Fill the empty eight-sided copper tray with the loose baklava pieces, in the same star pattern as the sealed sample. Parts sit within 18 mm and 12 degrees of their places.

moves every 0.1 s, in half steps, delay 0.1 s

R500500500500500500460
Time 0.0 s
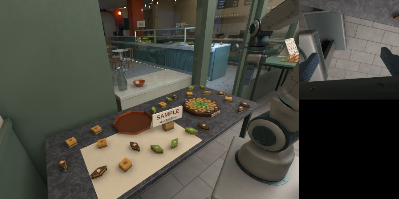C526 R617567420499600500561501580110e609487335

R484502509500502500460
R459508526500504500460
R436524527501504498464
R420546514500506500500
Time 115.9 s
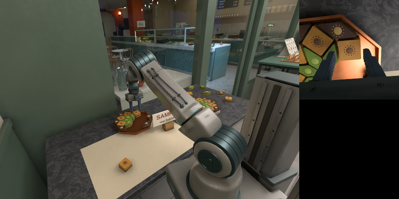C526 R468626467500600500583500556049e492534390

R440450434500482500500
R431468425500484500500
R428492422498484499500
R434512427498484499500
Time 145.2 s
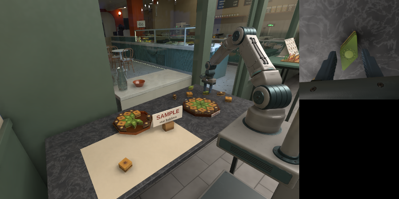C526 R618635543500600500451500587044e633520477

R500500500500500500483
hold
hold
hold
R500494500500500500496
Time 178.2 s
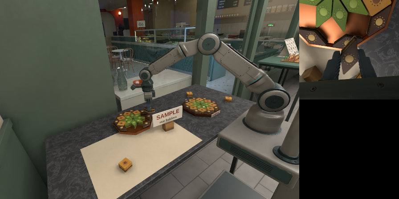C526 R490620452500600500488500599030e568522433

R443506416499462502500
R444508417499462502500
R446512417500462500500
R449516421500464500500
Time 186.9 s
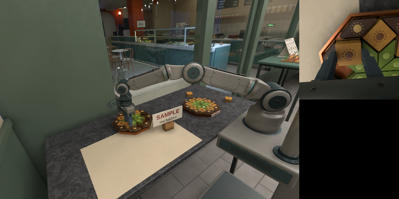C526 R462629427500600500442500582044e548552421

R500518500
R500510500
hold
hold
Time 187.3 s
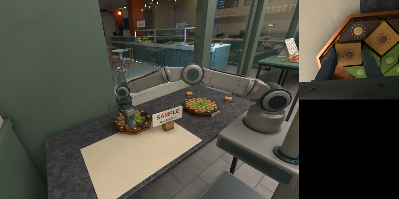C526 R462632427500600500442500582044e547554422

hold
hold
R502498501500500500514
R502498501500500500505
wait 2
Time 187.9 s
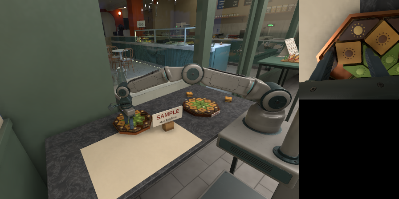C526 R462632427500600500442500582048e547554422

R500498500
R500480500
R505462503
R533452519499494502500
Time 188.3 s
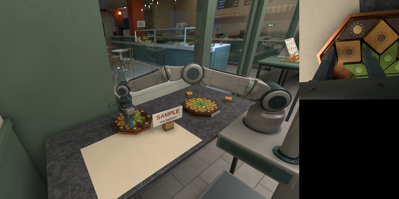C526 R462629427500600500442500582049e548553422

R564456538499486502500
R584464551500484500500
R591478555500482500509
R592488557500482500500
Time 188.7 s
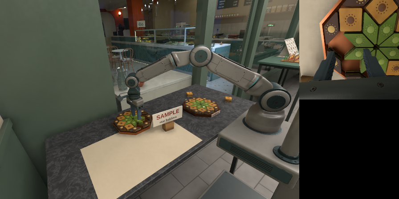C526 R476621435499600500435500576050e557535428

R595492559501482498500
R596498557501482498500
R595504557498482499500
R594510558498482499500
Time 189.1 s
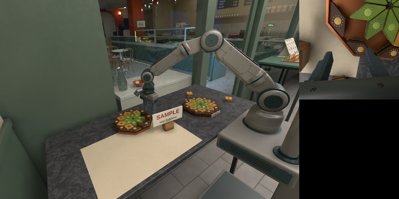C526 R496620448499600500425499566058e571520435

R594514558501482498500e553464523
R589520554501484498500e546472520
R583524548500484500500
R564528541500488500500
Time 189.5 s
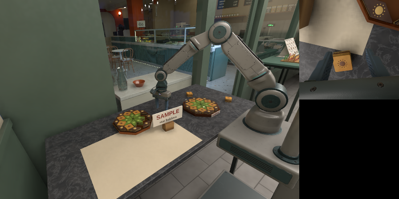C526 R516624459500600500417500556058e582512441

R542526527500492500500
R521518511501494498500
hold
hold
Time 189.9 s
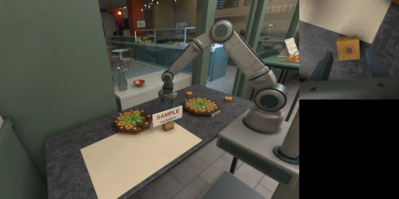C526 R524628464500600500414500551058e587511445

hold
R501514503498502499500
R501528503
R501528503500502500500
R500520500
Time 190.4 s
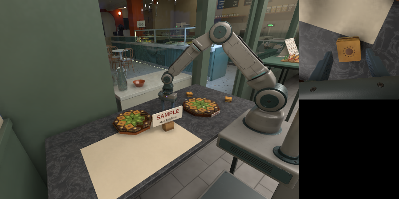C526 R524631465500600499414501552058e585513446

hold
R500504500
hold
R500500500500500500483
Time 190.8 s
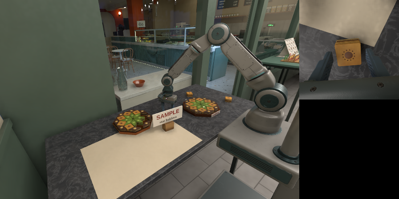C526 R524634465500600500415500552058e584514447

hold
hold
hold
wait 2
R500488500
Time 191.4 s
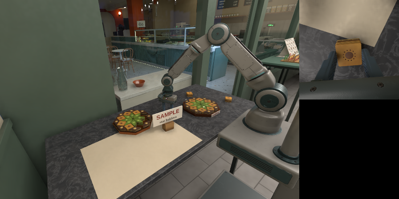C526 R524634465500600500415500552044e584514447

R502468501500500500496
R486452493500506500500
R460444477500514500500
R434448463500522500500
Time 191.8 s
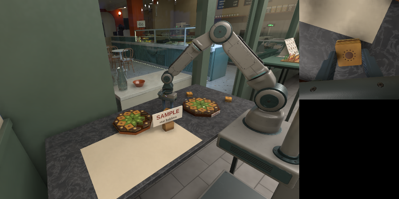C526 R523628464500600500416500554044e586512445

R420458455500524500500
R412474452500526500500
R408484452500526500500
R409496450500526500500
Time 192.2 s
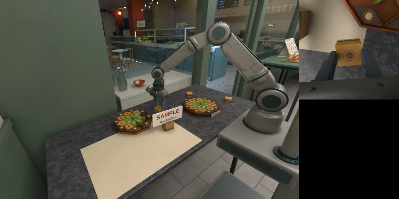C526 R507619455500600500426500567044e579514439

R414510453499524502500
R430522461499520502500
R450528474500516500500
R472522485500510500500
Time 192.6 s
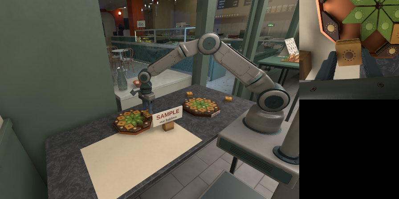C526 R489621446500600500439501579044e567524433

hold
hold
R502498501
hold
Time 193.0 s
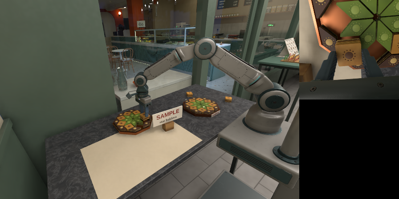C526 R485624444500600500442501582044e563528432

R500502500
R502506501502502501500
R503512499
R503516499
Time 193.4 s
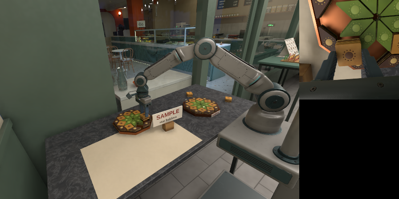C526 R485624444500600500443500582044e563528432

R500520500
R500524500
R500526500
R500522500
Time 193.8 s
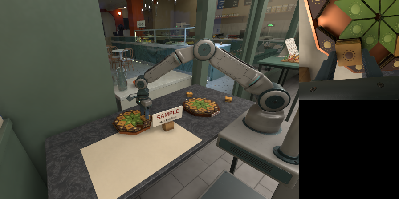C526 R485629444500600500443500582044e562529432

R500514500
hold
hold
hold
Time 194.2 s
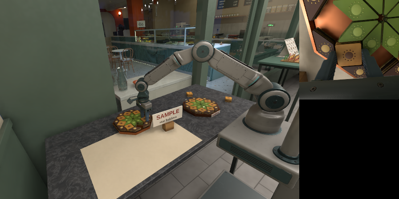C526 R485632444500600500443500582044e561531433

R500500500500500500514
R500500500500500500505
hold
hold
R502488501
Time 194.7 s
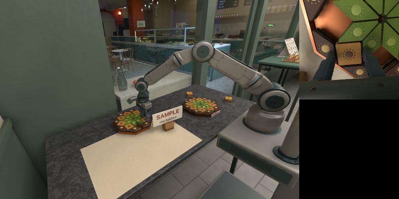C526 R485632444500600500443500582049e561531433

R502468501
R517458516499502502500
R541462542500508500500
R564470568498512499500
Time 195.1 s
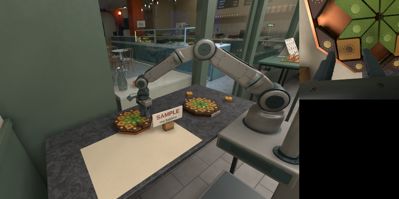C526 R485628444500600500443500582049e564527433

R574478578498512499500
R577484581500512500509
R577488581500512500500
R578490579500514500500
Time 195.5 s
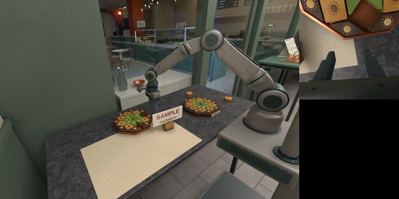C526 R501622460499600500451500587057e574519439

R577494581500514500500
R577496581501512498500
R579498582501512498500
R579498582500512500500
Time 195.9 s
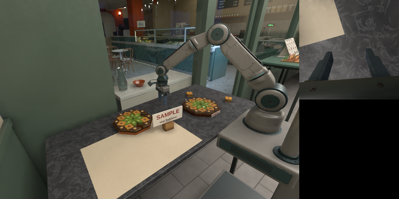C526 R518620477499600500460500592058e584513446

R578500579500514500500
R577500581500514500500
R577502581500512500500
R579504582500512500500
